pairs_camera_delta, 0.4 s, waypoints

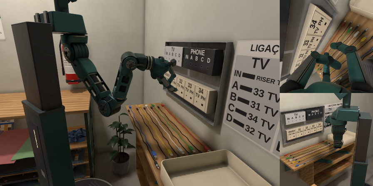R 160 -33 757, 67 64 37, -71 71 4, 32, tips 0 29 107, 19 11 153, -19 11 153. Base. Camera 493, 1 -95 -30

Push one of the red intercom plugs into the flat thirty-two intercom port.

position x=-2 y=+1 z=-3 rotation rx=+0.2 ry=+0.0 rz=-0.2 thumb thumb_x=+0 thumb_y=+0 thumb_z=-1 index index_x=+0 index_y=+0 index_z=+0 middle middle_x=+0 middle_y=+0 middle_z=+0 | base forward=+20 left=+0 turn_left=+1.2
